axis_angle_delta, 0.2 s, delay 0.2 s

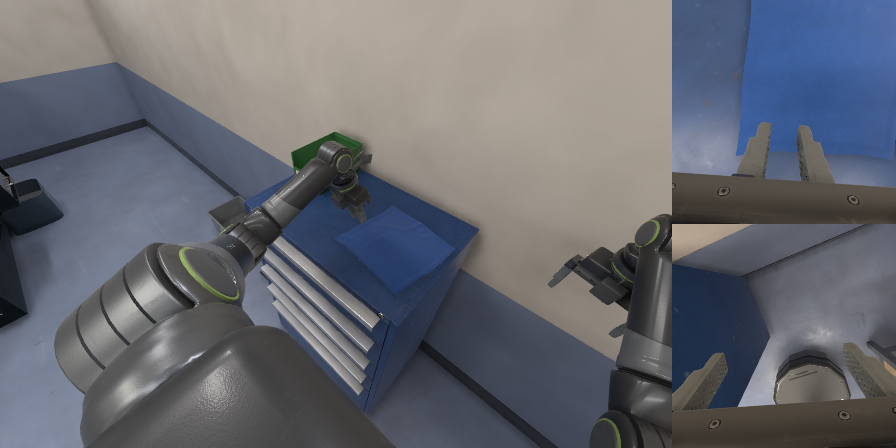R 657 -102 1112, 10 2 -99, -27 -96 -5, 110. L 570 413 1079, 29 -16 -94, -14 -98 13, 25. Camera 115 60 1607, 51 50 -70, 70 -72 0

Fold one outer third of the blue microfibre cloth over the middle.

right position: 0.1 0.0 0.0; rotation: 0.44 0.90 0.01 0.1
left position: 6.8 2.4 -4.8; rotation: 0.98 -0.18 0.12 0.2
